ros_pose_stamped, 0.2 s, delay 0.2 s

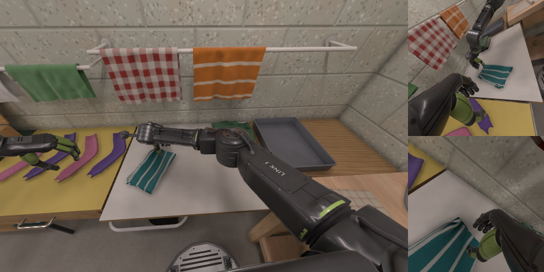R 569 137 54, -3 2 -100, 98 -18 -3, 45, tips 15 17 124, 21 76 126, 4 77 125, -12 77 122, -28 79 109. L 429 416 197, 7 -12 -99, -49 86 -14, 44, tips 15 -17 124, 21 -76 125, 4 -77 125, -12 -77 122, -27 -79 109. Base. Head -8 45. Camera 103 -7 586, 70 -10 -71, -14 -99 0
right_pose: {position: {x: 0.5689, y: 0.1370, z: 0.0535}, orientation: {x: -0.768, y: -0.640, z: 0.007, w: 0.016}}
right_gripper: {position: 0.0450}
right_thumb: {thumb_x: 0.0147, thumb_y: 0.0167, thumb_z: 0.1242}
right_index: {index_x: 0.0212, index_y: 0.0764, index_z: 0.1257}
right_middle: {middle_x: 0.0035, middle_y: 0.0771, middle_z: 0.1248}
right_ring: {ring_x: -0.0125, ring_y: 0.0772, ring_z: 0.1215}
right_little: {little_x: -0.0276, little_y: 0.0790, little_z: 0.1093}
left_pose: {position: {x: 0.4293, y: 0.4161, z: 0.1966}, orientation: {x: -0.254, y: 0.965, z: -0.068, w: 0.019}}
left_gripper: {position: 0.0441}
left_thumb: {thumb_x: 0.0152, thumb_y: -0.0174, thumb_z: 0.1242}
left_index: {index_x: 0.0212, index_y: -0.0764, index_z: 0.1251}
left_middle: {middle_x: 0.0039, middle_y: -0.0765, middle_z: 0.1254}
left_ring: {ring_x: -0.0124, ring_y: -0.0770, ring_z: 0.1218}
left_little: {little_x: -0.0275, little_y: -0.0791, little_z: 0.1092}
base: {forward: 0.0000, left: 0.0000, turn_left: 0.000}
head: {pan: -0.139, tilt: 0.785}

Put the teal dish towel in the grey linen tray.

right_pose: {position: {x: 0.5689, y: 0.1418, z: 0.0449}, orientation: {x: -0.806, y: -0.591, z: 0.009, w: 0.019}}
right_gripper: {position: 0.0453}
right_thumb: {thumb_x: 0.0148, thumb_y: 0.0172, thumb_z: 0.1243}
right_index: {index_x: 0.0212, index_y: 0.0757, index_z: 0.1256}
right_middle: {middle_x: 0.0036, middle_y: 0.0772, middle_z: 0.1248}
right_ring: {ring_x: -0.0125, ring_y: 0.0765, ring_z: 0.1215}
right_little: {little_x: -0.0277, little_y: 0.0796, little_z: 0.1093}
left_pose: {position: {x: 0.4256, y: 0.4230, z: 0.2124}, orientation: {x: -0.315, y: 0.945, z: -0.079, w: 0.026}}
left_gripper: {position: 0.0460}
left_thumb: {thumb_x: 0.0151, thumb_y: -0.0165, thumb_z: 0.1242}
left_index: {index_x: 0.0212, index_y: -0.0766, index_z: 0.1251}
left_middle: {middle_x: 0.0039, middle_y: -0.0769, middle_z: 0.1253}
left_ring: {ring_x: -0.0123, ring_y: -0.0771, ring_z: 0.1217}
left_little: {little_x: -0.0276, little_y: -0.0792, little_z: 0.1092}
head: {pan: -0.142, tilt: 0.786}
